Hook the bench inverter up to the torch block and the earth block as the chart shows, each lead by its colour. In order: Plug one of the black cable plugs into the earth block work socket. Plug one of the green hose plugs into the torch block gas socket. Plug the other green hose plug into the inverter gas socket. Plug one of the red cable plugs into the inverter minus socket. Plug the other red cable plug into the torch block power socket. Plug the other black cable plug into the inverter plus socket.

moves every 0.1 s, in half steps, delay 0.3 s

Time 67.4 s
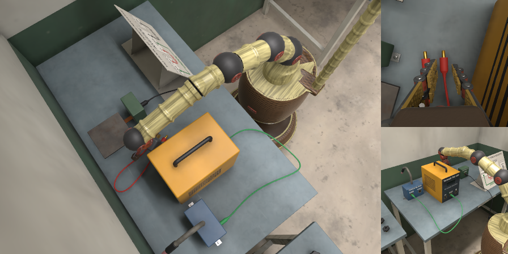C570 R455818349519594528582500443032e526734392

R501522502
R504514502
hold
R504502502
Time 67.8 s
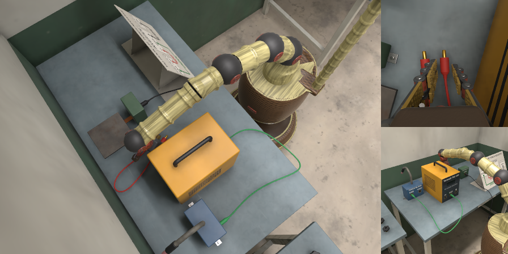C570 R455823350520594529582501443032e525737391

hold
R501502502499500498469
hold
hold
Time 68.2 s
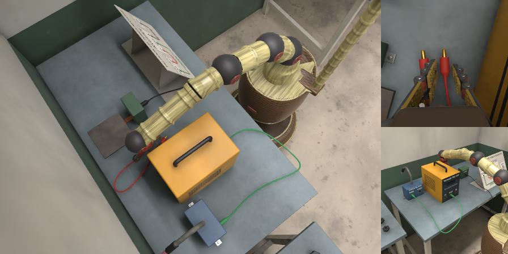C570 R455824350519594529582501443032e525736391

hold
hold
R506502501
hold
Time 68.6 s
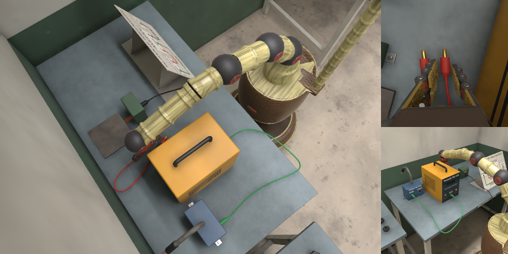C570 R454824350519594528582501442026e525737391

hold
hold
hold
hold
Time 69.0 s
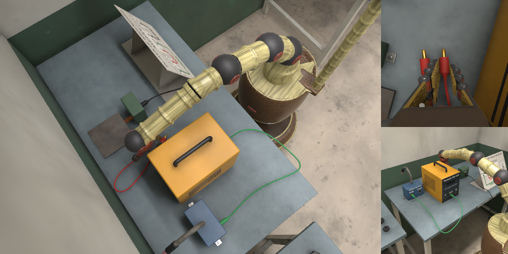C570 R454824350519594528582501443020e525737391

hold
R506484505500498500500
R508466514499494498500
R510442533498486497500
R514430552495480496500
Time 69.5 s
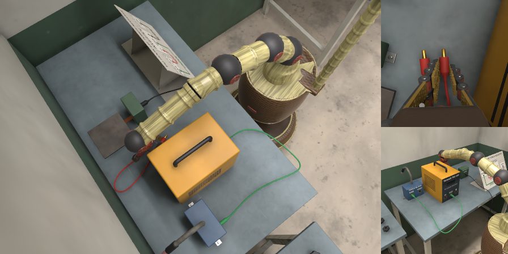C570 R454824350519594528582501443020e525737391

R519428568495470496500
R525434576495464496500
R531444577496460495500
R535450574498460494500
